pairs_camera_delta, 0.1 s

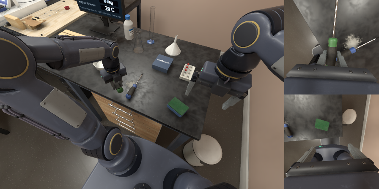R 211 12 399, 0 56 83, 89 38 -25, 110. L -133 -48 645, 0 55 83, 85 -44 30, 33. Camera 593, 0 -55 -83

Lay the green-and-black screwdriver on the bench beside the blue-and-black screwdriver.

R: position x=+0 y=+0 z=+0 rotation rx=+0.1 ry=+0.0 rz=+0.0 | L: position x=+38 y=+6 z=-5 rotation rx=-0.1 ry=+5.7 rz=+8.1 grip=-33
